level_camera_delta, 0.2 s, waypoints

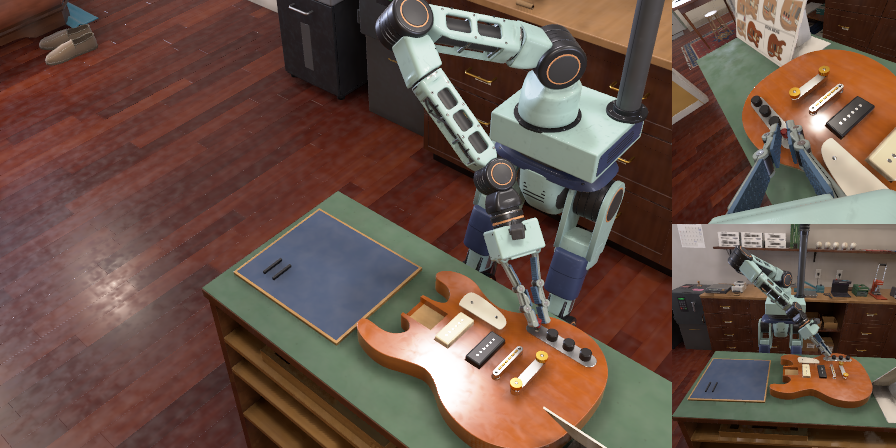R 311 1176 1004, 23 68 -69, -95 0 -32, 12. Base. Camera 2097, -5 67 74, 100 7 0

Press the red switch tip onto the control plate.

R499505500500500500489 B500500500
